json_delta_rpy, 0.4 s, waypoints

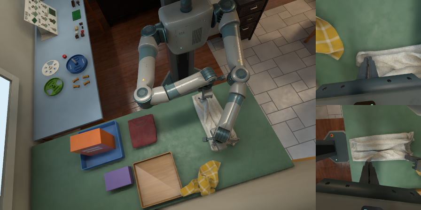R 486 -37 200, 1 0 -100, 98 -18 1, 2. L 756 -54 35, 0 0 -100, -100 -1 0, 6. Base. Camera 898 -292 1244, -40 -4 -91, 27 95 -16

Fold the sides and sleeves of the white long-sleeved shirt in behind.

{"right": {"position": {"x": -3.0, "y": -3.7, "z": -4.5}, "rotation": {"roll": -0.1, "pitch": 0.0, "yaw": 0.0}, "grip": 0.00}, "left": {"position": {"x": 0.6, "y": 0.6, "z": -0.3}, "rotation": {"roll": 0.0, "pitch": -0.2, "yaw": 0.0}, "grip": 0.06}, "base": {"forward": -0.2, "left": 0.0, "turn_left": 0.0}}
